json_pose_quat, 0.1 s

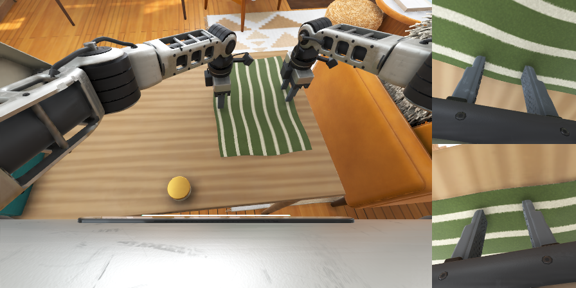R 561 -246 19, 0 0 -100, -99 -13 0, 45. L 531 -12 19, 0 -1 -100, -99 -13 0, 46. Base. Head 0 63. Camera 103 0 521, 45 0 -89, 0 -100 0
{"right": {"position": [0.561, -0.246, 0.019], "rotation": [0.001, 0.751, -0.661, 0.001], "gripper": 0.045}, "left": {"position": [0.531, -0.012, 0.019], "rotation": [0.002, 0.750, -0.661, 0.002], "gripper": 0.046}, "base": [0.000, 0.000, 0.000], "head": [0.000, 1.100]}

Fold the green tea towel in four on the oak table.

{"right": {"position": [0.561, -0.246, 0.015]}, "left": {"position": [0.531, -0.012, 0.016]}, "head": [0.002, 1.099]}
